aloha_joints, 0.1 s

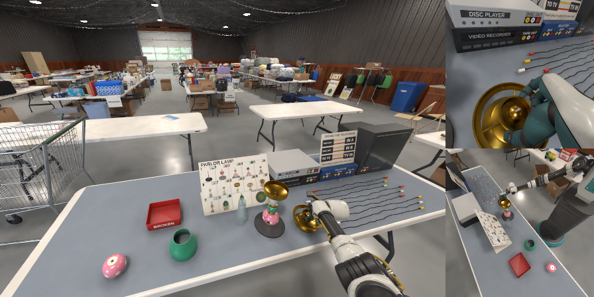R joints 23 45 44 37 -37 38, 461 -691 826, 30 17 -94, 50 -87 0, 43, tips 15 8 125, 15 85 125, 6 45 63, -10 42 56, -22 42 51. Torso joints 399. Base. Camera 81 -43 1530, 81 -35 -47, -40 -92 0
[0.397, 0.786, 0.773, 0.648, -0.640, 0.669, 0.44, 0.015, 0.008, 0.125, 0.015, 0.085, 0.125, 0.006, 0.045, 0.063, -0.010, 0.042, 0.056, -0.022, 0.042, 0.051, 0.399, 0.000, 0.000, 0.000]

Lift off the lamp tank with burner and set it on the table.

[0.311, 0.839, 0.911, 0.653, -0.701, 0.760, 0.59, 0.015, -0.001, 0.125, 0.015, 0.095, 0.125, 0.006, 0.044, 0.069, -0.010, 0.042, 0.059, -0.021, 0.039, 0.054, 0.399, 0.000, 0.000, 0.000]
